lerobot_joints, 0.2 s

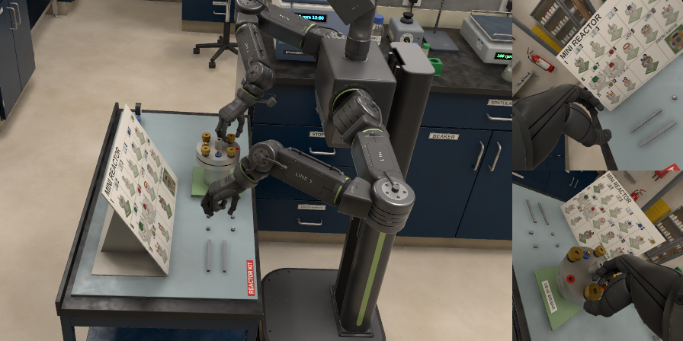R joints 104 36 -115 140 45 -64 88, 377 -35 168, 1 0 -100, 86 51 1, 34, tips 12 16 105, 20 62 105, 5 63 105, -8 34 56, -18 33 50. L joints 125 101 -122 132 65 -65 37, 408 372 206, 0 0 -100, -100 0 0, 33, tips 12 -17 104, 20 -62 106, 5 -62 105, -8 -34 55, -18 -33 50. Torso joints 729. Base. Camera 452 1534 1146, -8 -82 -57, -100 4 8
{"right_j1.pos": 104.3, "right_j2.pos": 36.2, "right_j3.pos": -114.7, "right_j4.pos": 140.5, "right_j5.pos": 45.0, "right_j6.pos": -64.3, "right_j7.pos": 87.7, "right_grip.pos": 42, "right_thumb_x.pos": 11.9, "right_thumb_y.pos": 16.0, "right_thumb_z.pos": 104.5, "right_index_x.pos": 20.0, "right_index_y.pos": 62.0, "right_index_z.pos": 105.1, "right_middle_x.pos": 5.3, "right_middle_y.pos": 62.5, "right_middle_z.pos": 105.3, "right_ring_x.pos": -8.4, "right_ring_y.pos": 33.8, "right_ring_z.pos": 55.5, "right_little_x.pos": -17.6, "right_little_y.pos": 32.8, "right_little_z.pos": 49.5, "left_j1.pos": 124.6, "left_j2.pos": 101.1, "left_j3.pos": -122.1, "left_j4.pos": 132.4, "left_j5.pos": 65.4, "left_j6.pos": -64.9, "left_j7.pos": 36.6, "left_grip.pos": 40, "left_thumb_x.pos": 12.3, "left_thumb_y.pos": -16.7, "left_thumb_z.pos": 104.2, "left_index_x.pos": 20.2, "left_index_y.pos": -61.7, "left_index_z.pos": 105.7, "left_middle_x.pos": 4.9, "left_middle_y.pos": -62.0, "left_middle_z.pos": 105.4, "left_ring_x.pos": -8.5, "left_ring_y.pos": -33.6, "left_ring_z.pos": 55.3, "left_little_x.pos": -18.1, "left_little_y.pos": -32.6, "left_little_z.pos": 49.8, "t1.pos": 729.1, "forward.pos": 0.0, "left.pos": 0.0, "turn_left.pos": 0.0}

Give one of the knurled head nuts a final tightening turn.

{"right_j1.pos": 107.8, "right_j2.pos": 36.9, "right_j3.pos": -112.5, "right_j4.pos": 140.6, "right_j5.pos": 50.7, "right_j6.pos": -62.9, "right_j7.pos": 84.3, "right_grip.pos": 42, "right_thumb_x.pos": 12.1, "right_thumb_y.pos": 16.1, "right_thumb_z.pos": 104.5, "right_index_x.pos": 19.9, "right_index_y.pos": 62.6, "right_index_z.pos": 105.1, "right_middle_x.pos": 5.3, "right_middle_y.pos": 63.5, "right_middle_z.pos": 105.3, "right_ring_x.pos": -8.5, "right_ring_y.pos": 33.8, "right_ring_z.pos": 55.0, "right_little_x.pos": -18.1, "right_little_y.pos": 32.9, "right_little_z.pos": 48.8, "left_j1.pos": 124.6, "left_j2.pos": 101.2, "left_j3.pos": -122.0, "left_j4.pos": 132.4, "left_j5.pos": 65.4, "left_j6.pos": -64.9, "left_j7.pos": 36.6, "left_grip.pos": 40, "left_thumb_x.pos": 12.4, "left_thumb_y.pos": -16.3, "left_thumb_z.pos": 104.2, "left_index_x.pos": 20.1, "left_index_y.pos": -61.8, "left_index_z.pos": 105.7, "left_middle_x.pos": 4.9, "left_middle_y.pos": -62.1, "left_middle_z.pos": 105.3, "left_ring_x.pos": -8.5, "left_ring_y.pos": -33.6, "left_ring_z.pos": 55.3, "left_little_x.pos": -18.0, "left_little_y.pos": -32.5, "left_little_z.pos": 49.8, "t1.pos": 729.2, "forward.pos": 0.0, "left.pos": -0.1, "turn_left.pos": 0.0}
